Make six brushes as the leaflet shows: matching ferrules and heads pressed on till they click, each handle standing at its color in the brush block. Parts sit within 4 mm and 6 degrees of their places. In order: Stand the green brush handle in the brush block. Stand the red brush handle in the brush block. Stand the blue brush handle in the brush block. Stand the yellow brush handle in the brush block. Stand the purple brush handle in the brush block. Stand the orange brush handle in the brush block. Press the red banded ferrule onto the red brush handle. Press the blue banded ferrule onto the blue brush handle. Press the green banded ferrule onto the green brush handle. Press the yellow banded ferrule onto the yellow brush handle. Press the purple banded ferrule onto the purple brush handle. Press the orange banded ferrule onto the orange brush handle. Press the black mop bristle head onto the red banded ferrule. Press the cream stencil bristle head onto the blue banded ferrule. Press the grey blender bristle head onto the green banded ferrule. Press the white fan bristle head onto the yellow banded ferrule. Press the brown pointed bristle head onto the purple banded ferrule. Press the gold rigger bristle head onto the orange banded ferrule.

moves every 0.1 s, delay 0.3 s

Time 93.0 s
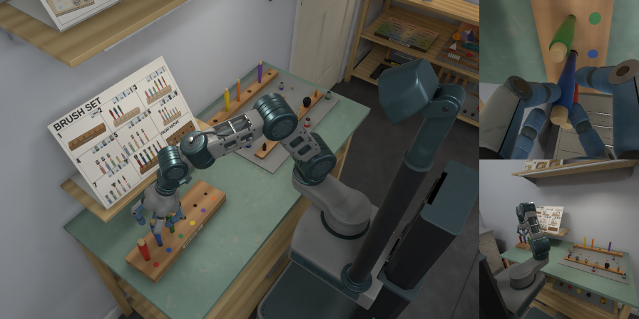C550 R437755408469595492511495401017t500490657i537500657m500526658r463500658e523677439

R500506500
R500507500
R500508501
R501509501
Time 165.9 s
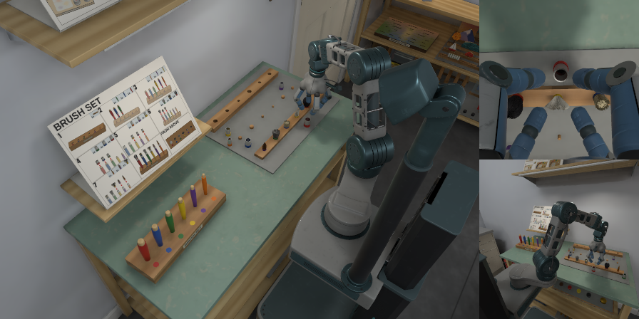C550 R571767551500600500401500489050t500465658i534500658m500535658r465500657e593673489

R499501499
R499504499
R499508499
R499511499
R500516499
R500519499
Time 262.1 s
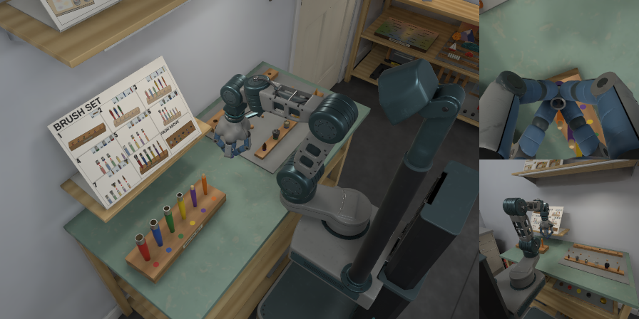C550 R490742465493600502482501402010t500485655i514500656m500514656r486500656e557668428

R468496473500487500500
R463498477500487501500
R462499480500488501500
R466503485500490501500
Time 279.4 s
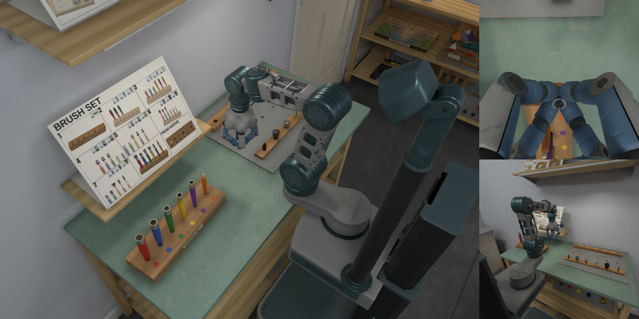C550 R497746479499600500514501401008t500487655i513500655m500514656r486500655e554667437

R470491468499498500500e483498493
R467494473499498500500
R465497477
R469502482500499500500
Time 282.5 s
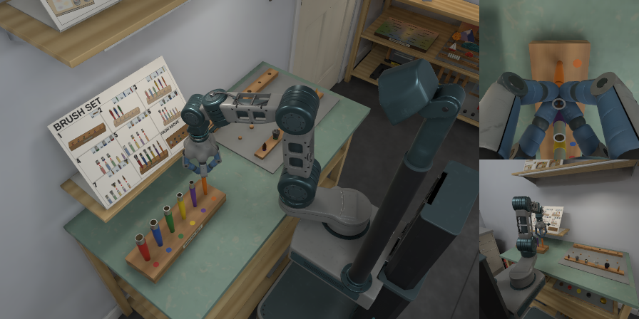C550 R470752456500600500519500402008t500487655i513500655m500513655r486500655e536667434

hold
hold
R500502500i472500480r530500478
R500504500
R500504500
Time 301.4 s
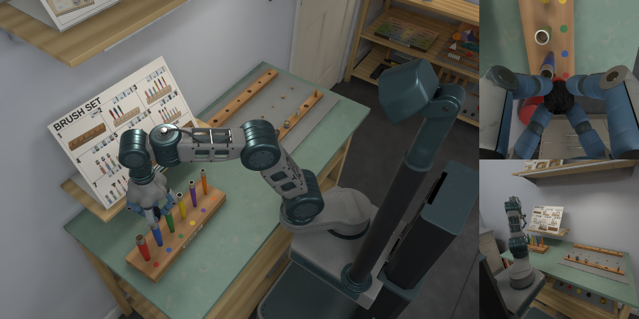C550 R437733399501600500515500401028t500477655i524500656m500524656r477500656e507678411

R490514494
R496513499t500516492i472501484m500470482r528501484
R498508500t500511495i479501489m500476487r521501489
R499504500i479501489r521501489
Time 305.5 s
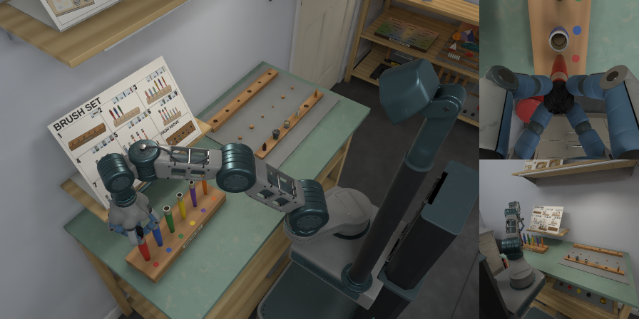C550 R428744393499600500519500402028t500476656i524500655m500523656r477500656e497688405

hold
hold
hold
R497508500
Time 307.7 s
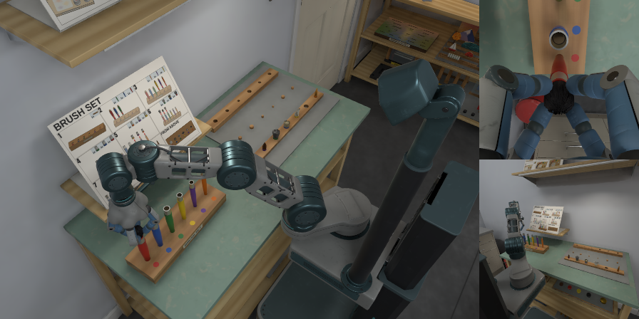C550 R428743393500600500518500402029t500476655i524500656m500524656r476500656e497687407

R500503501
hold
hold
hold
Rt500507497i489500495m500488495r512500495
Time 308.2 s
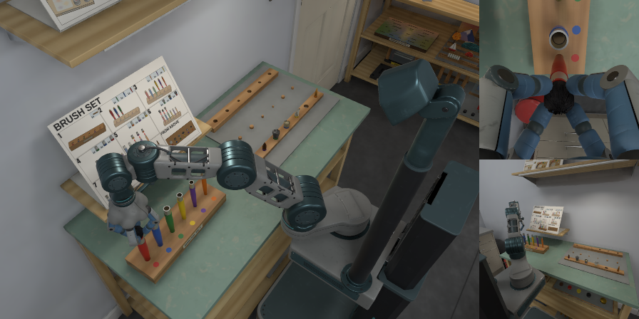C550 R428744394500600500518500402029t500476655i524500656m500524656r476500656e497687407

Rt500499500i499500500m500499500r499500500
Rt500498500i502500500m500502500r498500500
Rt500496500i504500500m500504500r496500500
Rt500489500i511500500m500511500r489500500
Rt500487501i513500501m500514501r487500501
Rt500491501i510500501m500510501r490500501
Rt500496501i505500501
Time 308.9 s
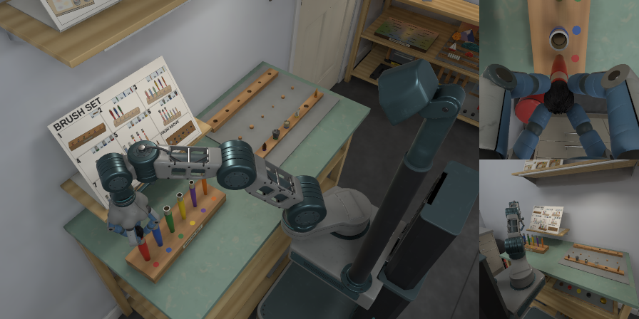C550 R428743393500600500518500402036t500473656i528500656m500527656r473500656e497687407

Rt500499501
hold
R500499500
R500498500
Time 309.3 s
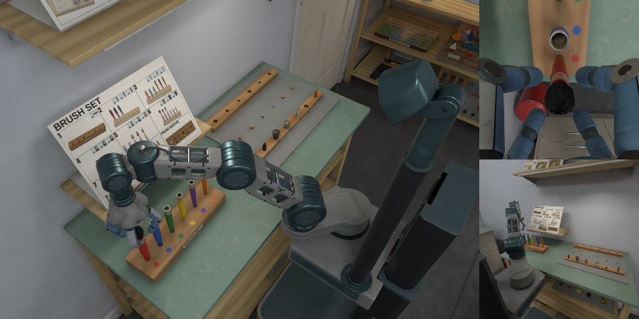C550 R428743393500600500518500402058t500461657i539500657m500538657r462500657e497687407

R499495500
R499490500
R500487501
R501484500e499500502
R500484500
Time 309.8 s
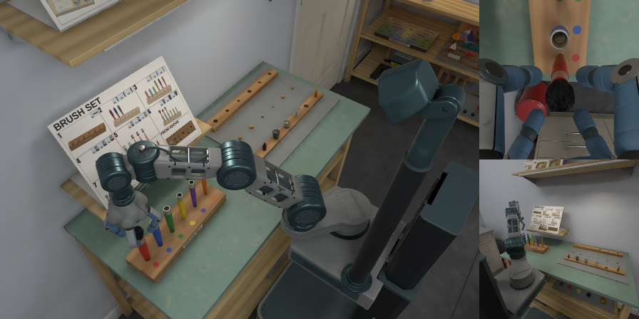C550 R427741393500600500518500402058t500461657i539500657m500538657r462500657e497686407

R500487501
R500491500
R500493499
hold
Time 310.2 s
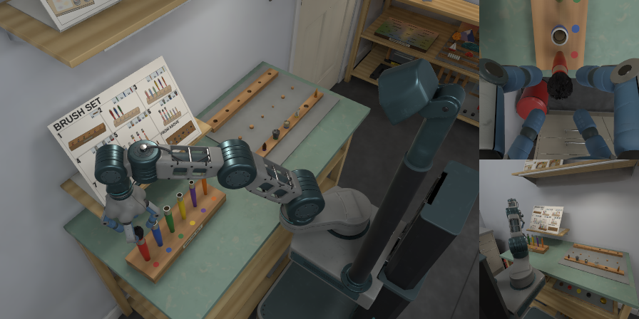C550 R428735394500600500518500402058t500461657i539500657m500539657r462500657e497687407

hold
R501500500
hold
hold
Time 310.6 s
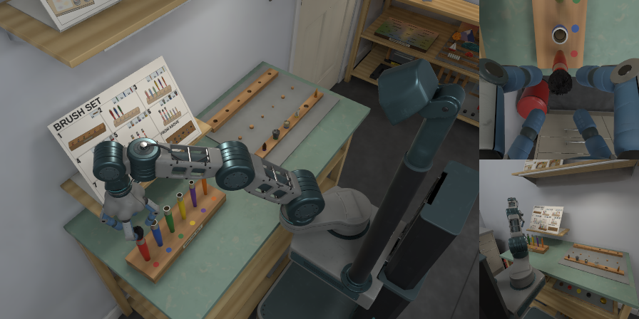C550 R428733394500600500518500402058t500461657i539500657m500539657r462500657e496688407

R503499502t500505500i496500500m500496500r504500500
R507499504500501500500
R514498508t500505500i496500500m500496500r504500500
R521498512500502500500t500502499i496500499m500497499r503500499
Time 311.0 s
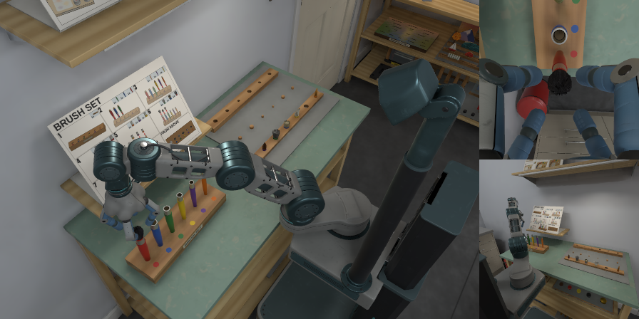C550 R428733394500600500518500402057t500462657i538500657m500538657r462500657e497687407

R528498518500504500500t500509497i487500496m500487496r513500496
R535497522500504500500t500503499i496500499m500496499r504500499
R538498526500504500500t500507498i490500497m500490497r510500497
R537499528500505500500t500495502i505500502m500505502r494500502e539482511
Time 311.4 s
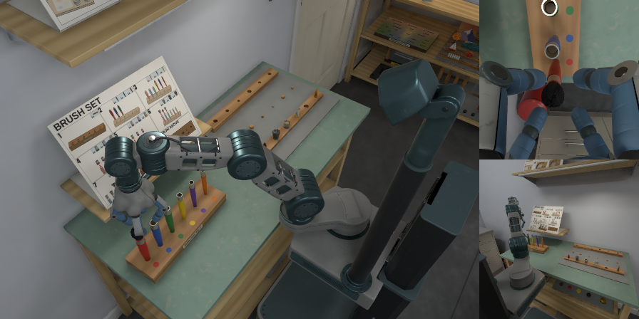C550 R436733399500600500515500401045t500468656i532500656m500532656r468500656e507678411

R535501529500507499500
R533502529500508499500t500495502
R532503533500509499500
R531504536501510499500r499500501
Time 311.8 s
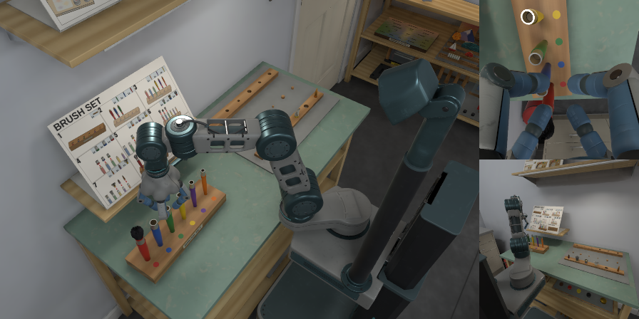C550 R452733410499600500507500400042t500469657i530500656m500530656r470500656e524669417

R530505536501510499500
R529505535500510499500
R529504535500510499500
R529504534500510499500
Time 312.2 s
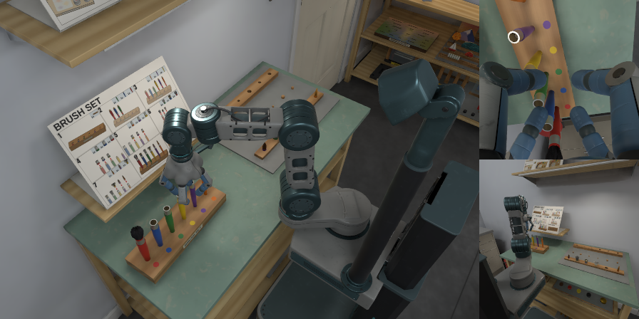C550 R465734425499600500493500400046t500467657i532500657m500532657r467500657e538666422

R529504533500510499500
R528505533500509499500
R528505535500509499500e517502501
R529504535501510499500
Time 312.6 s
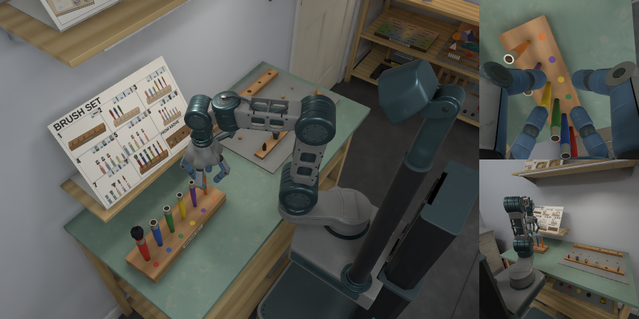C550 R477736440499600500478499402046t500467657i532500657m500532657r467500658e549666426

R529503535501510499500
R529503536500510500500
R529503536500510500500
R529503535500510499500
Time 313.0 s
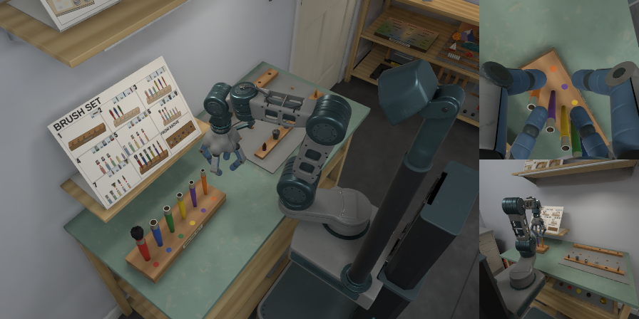C550 R490738455500600500465500406046t500467657i532500657m500532657r467500658e556668426

R528503534501510499500
R527504535501510500500
R527505535500511500500
R526507536500512499500e496498507
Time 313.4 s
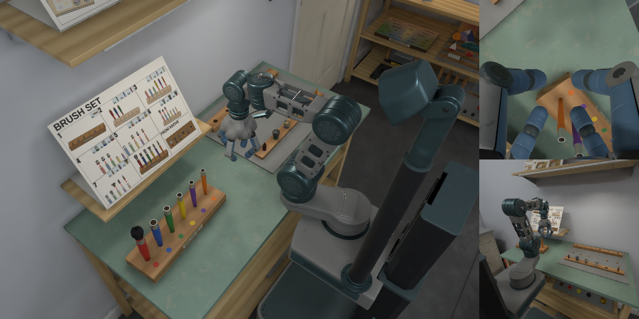C550 R502740470499600500451500413046t500467657i532500657m500532657r467500658e560669428

R524509535500513499500
R522511534501514499500
R522513534501514500500
R520513535501514500500
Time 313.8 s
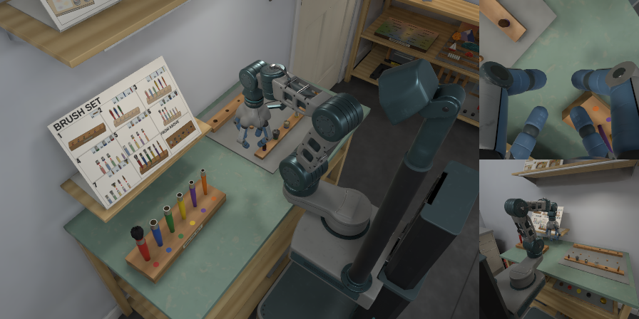C550 R513743485499600499437499423046t500467657i532500657m500532657r467500658e559668431

R520512535500514500500
R520512536500514500500
R520513536501515500500
R520513535501515500500
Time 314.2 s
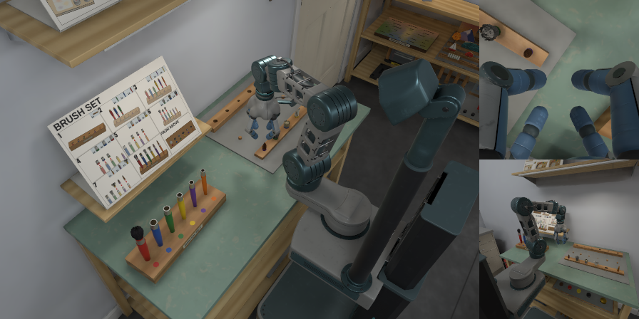C550 R521748500500600499422499438046t500467657i532500657m500532657r467500658e557667440

R521513535501514500500
R522513535501514500500
R522513535501514500500
R521512534500515500500
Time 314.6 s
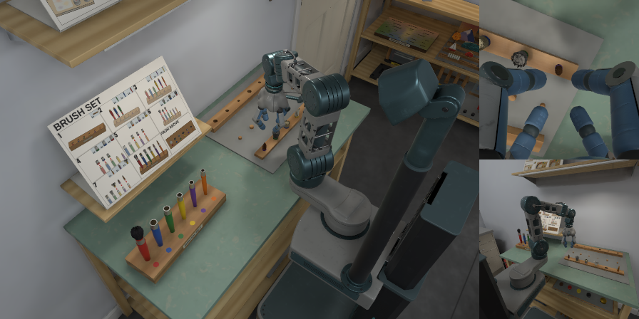C550 R530754516499600500410499456046t500467657i532500657m500532657r467500658e555666452

R521512534500515500500
R521513534501513500500
R519516530501510500500
R517519525501506500500
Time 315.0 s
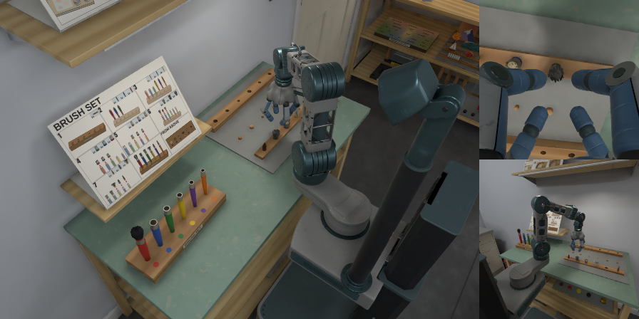C550 R539759531499600499403499476046t500467657i532500657m500532657r467500658e555667466

R512520519501503500500
R508518514
R505513509
R504508505
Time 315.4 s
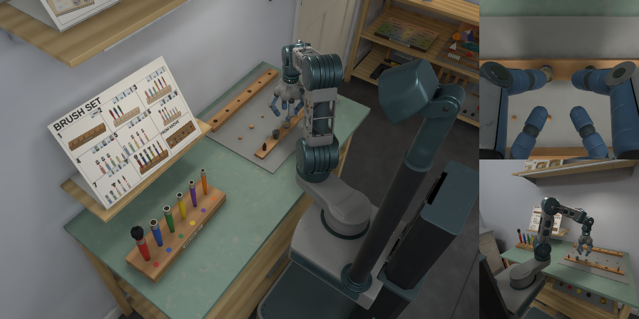C550 R546767542499600500401499487046t500467657i532500657m500532657r467500658e557670478

R502503502
hold
hold
R500501500
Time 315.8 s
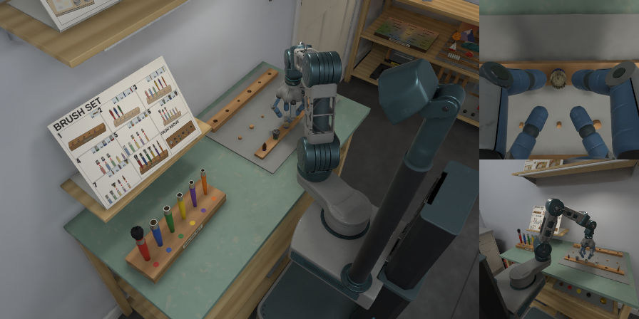C550 R548771545499600500401499487046t500467657i532500657m500532657r467500658e558671482

R500504500
R500508500
R500511500
R500514500
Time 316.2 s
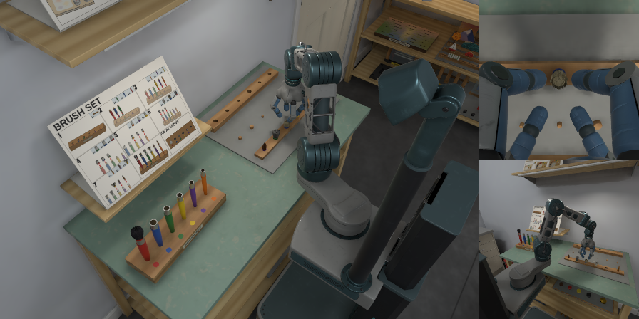C550 R548772545499600500401499487046t500467657i532500657m500532657r467500658e557671482

R500516500
R500517500
R500516499
R500512499
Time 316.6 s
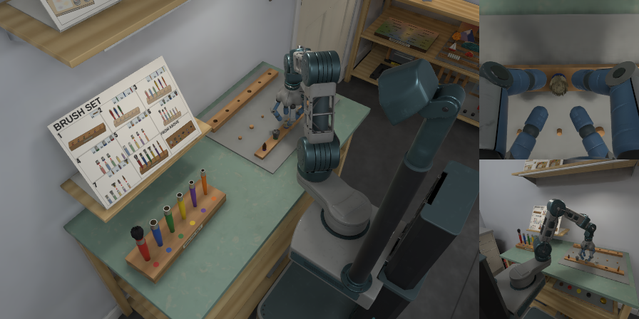C550 R548777545499600500401499487046t500467657i532500657m500532657r467500658e557672485

R500509499
R500507500
R500504500
R500502500
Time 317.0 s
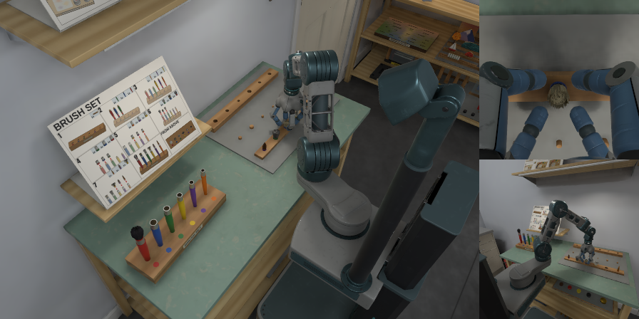C550 R548783544499600500401499487046t500467657i532500657m500532657r467500658e557674488

hold
hold
hold
Rt500512500i489500501m500489501r512500500
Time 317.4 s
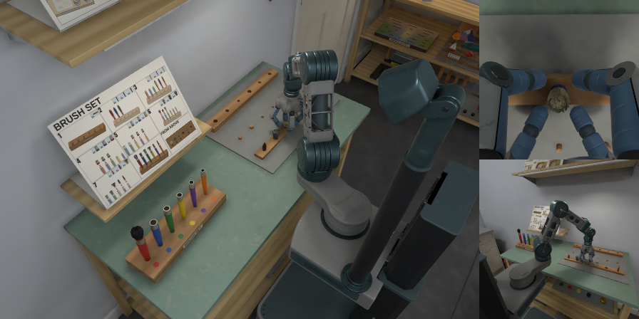C550 R548784544499600500401499487046t500467657i532500657m500532657r467500658e557674488

hold
Rt500512500i488500500m500488500r513500500
Rt500503499i496500498m500496498r505500498
Rt500510496i485500493m500485493r515500493
Rt500517491i475500486m500474485r525500485
Rt500520488i470500482m500469481r531500481
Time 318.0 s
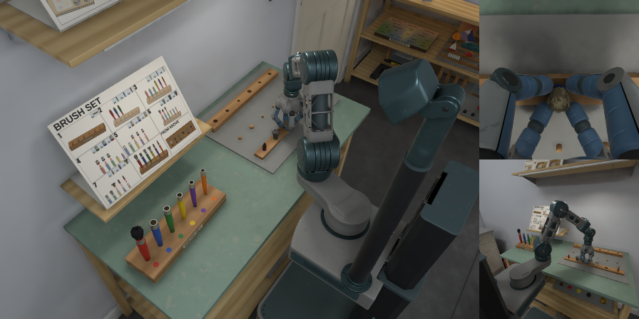C550 R548784544499600500401499487024t500479658i522500658m500522658r478500658e557674488

Rt500515491i477500487m500476486r524500486
Rt500514492
Rt500514493i478500488
hold
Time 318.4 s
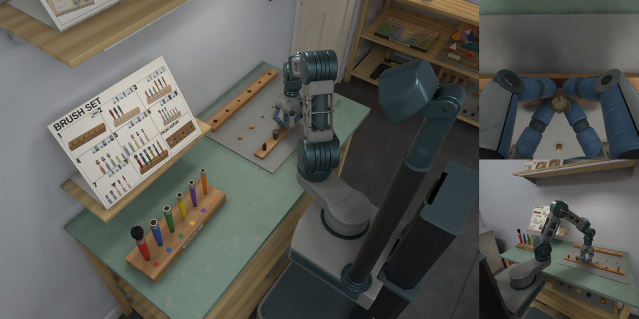C550 R548784544499600500401499487019t500482656i519500656m500520656r480500656e557674488

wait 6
R501500500
hold
hold
R500497500
R501492500
R501483500
R500476500
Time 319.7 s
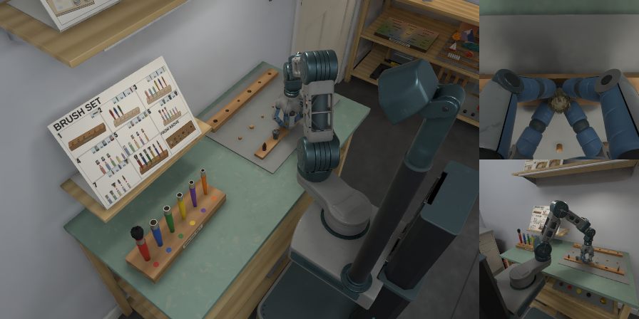C550 R548784544499600500401499487020t500482656i519500656m500520656r480500656e557674488

R499468499t500515492i476500486m499474485r526500485
R497463496499499500500m499474485
R494465488499495500500t500517491i473500484m499471482r529500482
R490471481500491500500t500520489i470500481m499468479r532500479e495493472
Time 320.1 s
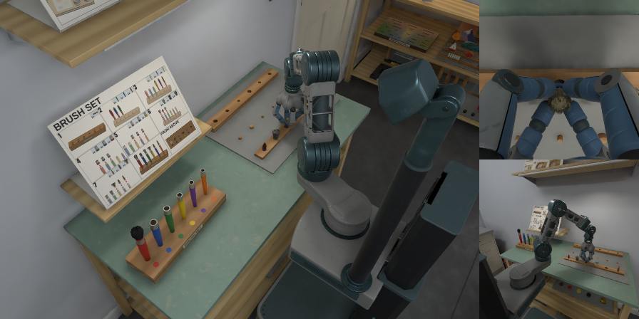C550 R548776544499600501401499487020t500482656i519500656m500520656r480500656e558671483

R485477474500488499500t500521488i469500480m499466478r534500478
R481481470500487499500m499466478
R480483469499486500500m499466478
R480484469499486500500
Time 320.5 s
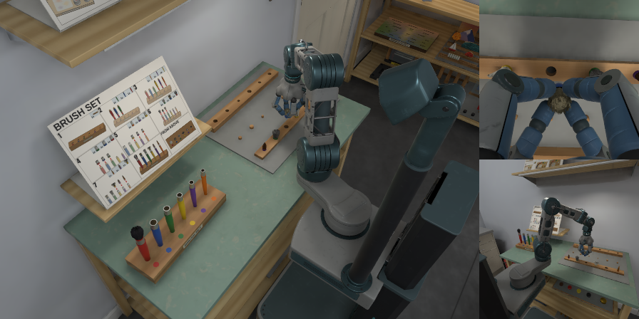C550 R545762539499600501402499478019t500482656i519500656m500520656r480500656e556668471

R480485468499486500500
R479485467499486500500
R481485467499486500500
R482486467500486500500
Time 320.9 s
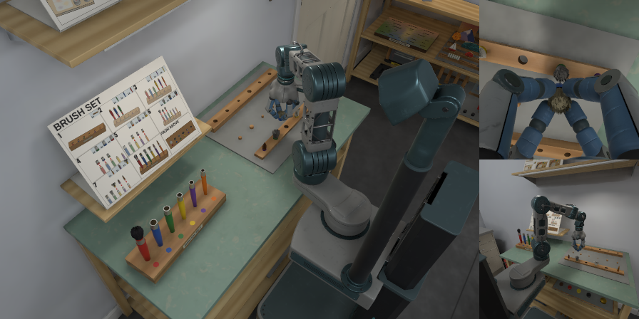C550 R537755525500600501409500459019t500482656i519500656m500520656r481500656e556666457

R481485467500486500500
R479484467499486500500t500518490i472501482m499469480r531501480
R478485468499485500500t500519489i471501481m499468479r532501479
R478487468499486500500t500520489i469501480m499466478r533501478
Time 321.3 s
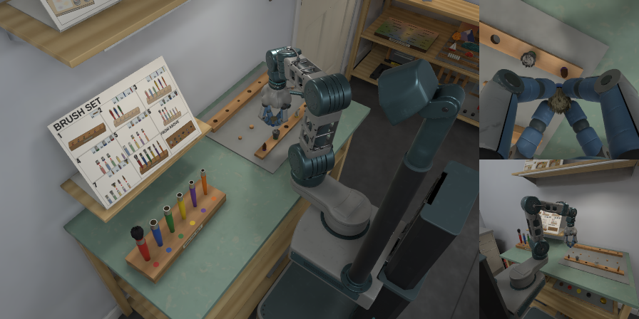C550 R529749511500600501420500440019t500482656i519500656m500520656r481500656e557667444

R477488467499487500500i469501480m499466478r534501478
R475490467499488500500i469501480m499466478r534501478
R474494466500488500500t500518490i472501483m499469480r531501480e499501486
R473496465500488500500t500516492i476501486m499472483r528501483
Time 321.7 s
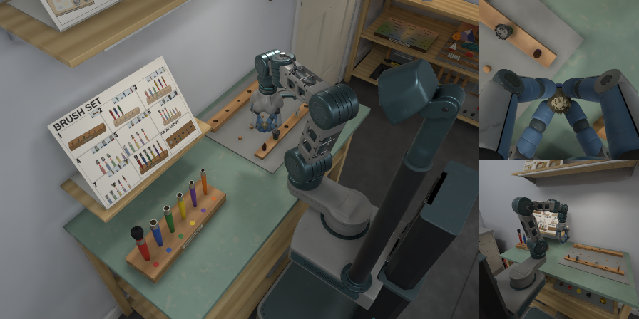C550 R520742496500600501434500425019t500482656i518500656m500520656r480500656e560668436

R473497463499489500500t500513493i479501488m499475486r524501486
R473498464499489500500i479501488m498475486r524501486
R473499466500489500500t500516492i476501486m498472483r528501483
R472498466500489500500t500513493i479501488m498475486r525501486
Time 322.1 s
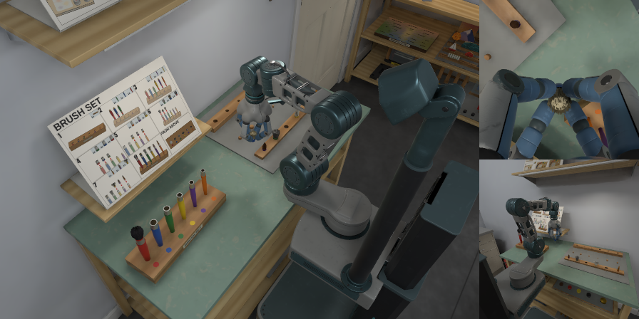C550 R508740481500600501448501414019t500482656i519500656m500520656r480500656e560668430

R472497465499489501500i479501488m498475486r525501486
R472497465499489501500i479501488m498475486r525501486
R472496466500489500500t500516492i476501486m498472483r528501483
R471497466500489500500t500515492i477501487m498473484r526501484
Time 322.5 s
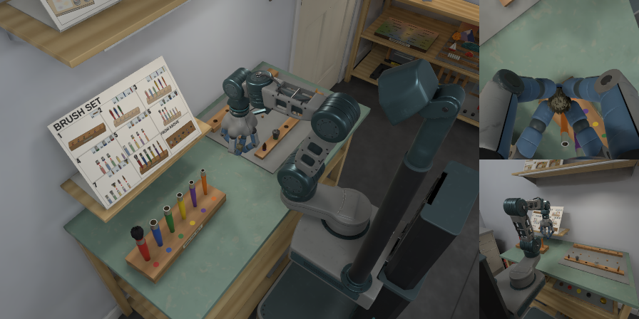C550 R497739466500600501463501407019t500482656i519500656m500520656r480500656e558668429

R471498466499489501500t500513494i479501489m498475486r525501486
R471498466499489501500t500514492i477501487m498473484r526501484e481498494
R471497466500489500500i477501487m498473484r526501484
R471497466500489500500t500513493i479501488m498475485r525501485
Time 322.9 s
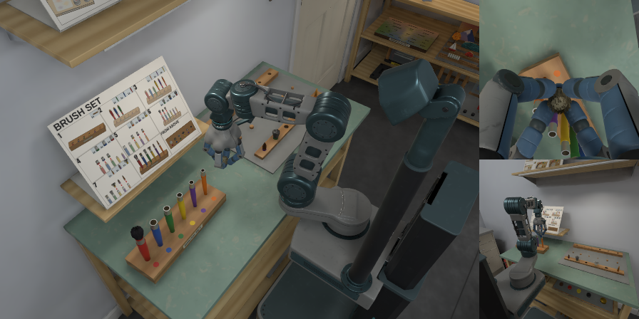C550 R484738451500600501479501402019t500482656i519500656m500520656r480500657e552667428

R471498467500488501500t500514493i477502487m498473484r526501484
R471498468499489501500t500517491i474501484m498470481r530501481
R469499467499491501500t500519490i471501482m498467479r533501479
R468500469500493501500t500520489i470501480m498466477r534501477
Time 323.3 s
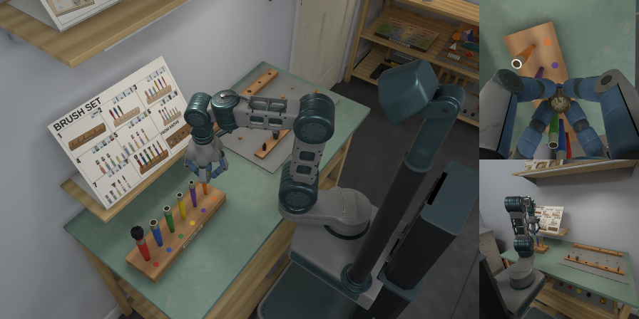C550 R472736436501600501495501400019t500482656i519500656m500520656r480500656e542666426

R466500471500494501500i470502480m498466477r534501477
R465500472500495500500i470502480m498466477r534502477
R464500472500495500500i470502481m498466477r534502477
R464500473499495501500i470502481m498466477r534502477
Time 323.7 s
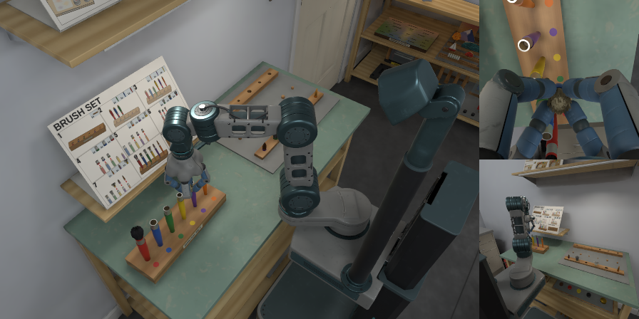C550 R459736422500600501508500400019t500482656i518500656m500520656r480500656e529668422

R468501476499495501500i470502481m498466477r534502477
R472503481500496501500i470502481m498466477r534502477
R480509488i470502481m498466477r534502477
R488514494i470502481m498466477r534502477
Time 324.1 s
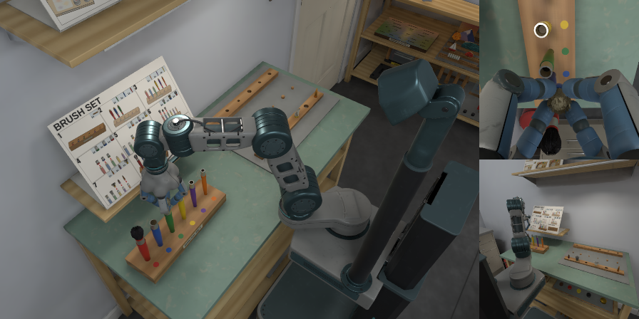C550 R444736410501600500516500401019t500482656i518500656m500520656r480500656e513673417

R495512499t499517491i473502484m498468480r531502480
R497508500t499512494i480502489m497475485r525502485
R499504500i480502489m497475485r525502485
Ri480502489m497475485r525502485
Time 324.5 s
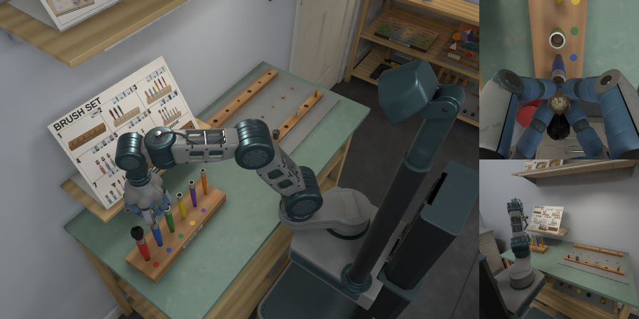C550 R436740406500600500518500402019t500482656i518500656m500520656r480500656e507677415

Ri480502489m497474485r525502485
Ri480502489m497474485r525502485
Ri480502489m497474485r526502485
Ri480502489m497474485r526502485
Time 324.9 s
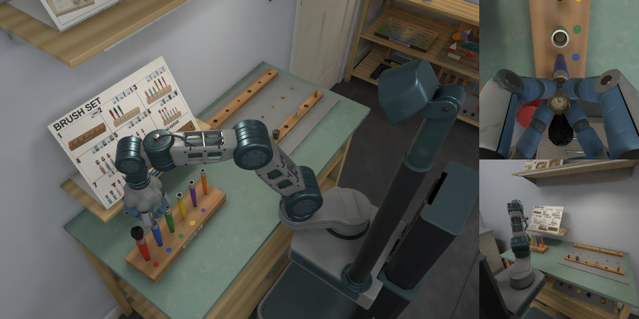C550 R436742406500600500518500402019t500482656i518500656m500520656r480500656e507677415

Ri480502489m497474485r526502485
Ri480502489m497474485r526502485
Ri480502489m497474485r526502485
Ri480502489m497474485r526502485
Ri480502489m497474485r526502485
R502501501i480502489m497474485r526502485
R503503501t499512494i480502489m497474484r526502484
R503503501t499512494i480502489m497474484r526502484
R503503500t499512494i480502489m497474484r526502484
Rt499512494i480502489m497474484r526502484
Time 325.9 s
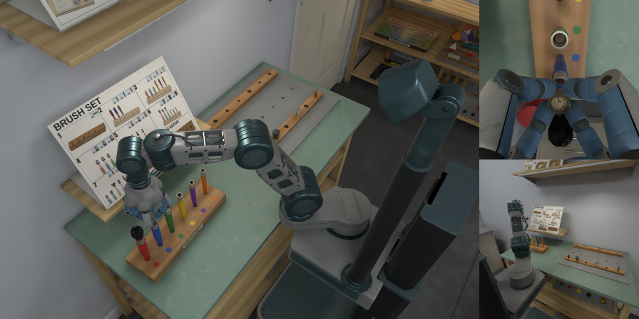C550 R436742406500600500518500402019t500482656i518500656m500520656r480500656e508677415

Rt499512494i480502489m497474484r526502484
Rt499512494i480502489m497474484r526502484
Rt499512494i480502489m497474484r526502484
Rt499512494i480502489m497474484r526502484
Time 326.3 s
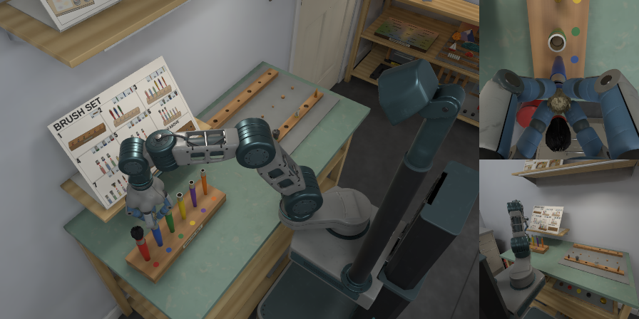C550 R437743406500600500518500402019t500482656i518500656m500520656r480500656e509676415

Rt499512494i480502489m497474484r526502484
Rt499512494i480502489m497474484r526502484
R499501501t499512494i480502489m497474484r526502484
Rt499512494i481502489m497474484r526502484
R499501501t499512494i481502489m497474484r526502484
R500501500i481502490m497474485r527502484
R500502500i481502490m497474485r527502484
R500502500i481503490m497474485r527502484
R501502500t499512494i480503489m497474484r527502483
